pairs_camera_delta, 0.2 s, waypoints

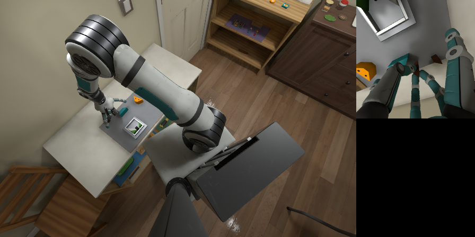R -405 -43 881, 0 35 94, -91 -40 15, 10, tips 0 -11 146, 95 -31 143, 9 12 146, -8 10 146, -91 -30 144. Camera 895, 0 -36 -93

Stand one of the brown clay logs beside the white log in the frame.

position x=+19 y=+13 z=-15 rotation rx=+0.4 ry=+8.2 rz=+20.9 grip=-10 thumb thumb_x=+0 thumb_y=+8 thumb_z=-4 index index_x=-4 index_y=+1 index_z=+1 middle middle_x=-5 middle_y=-7 middle_z=-4 ring ring_x=+6 ring_y=-5 ring_z=-4 little little_x=+2 little_y=+1 little_z=+1
